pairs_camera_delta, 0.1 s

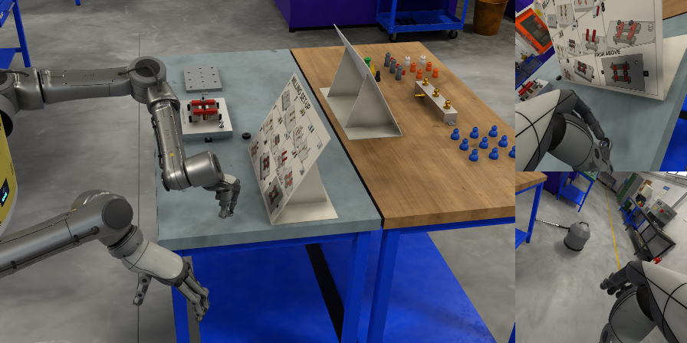R -164 244 1140, -1 84 55, 98 11 -16, 104, tips 9 -10 133, 25 112 135, 6 113 135, -11 113 131. L -79 111 1685, 0 84 55, -36 51 -78, 4, tips 17 -36 123, 19 -64 124, 7 -47 72, -11 -45 63. Base. Camera 1035, 0 -84 -54

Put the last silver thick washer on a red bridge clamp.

R: position x=+0 y=+0 z=+0 rotation rx=-0.1 ry=+0.0 rz=+0.0 thumb thumb_x=+0 thumb_y=+0 thumb_z=+0 | L: position x=-5 y=-36 z=+9 rotation rx=+0.1 ry=+0.2 rz=+0.2 grip=-4 thumb thumb_x=+1 thumb_y=-9 thumb_z=-3 index index_x=+2 index_y=+9 index_z=-4 middle middle_x=+0 middle_y=-1 middle_z=-2 ring ring_x=+0 ring_y=-1 ring_z=-2 | base forward=+0 left=+0 turn_left=+0.0
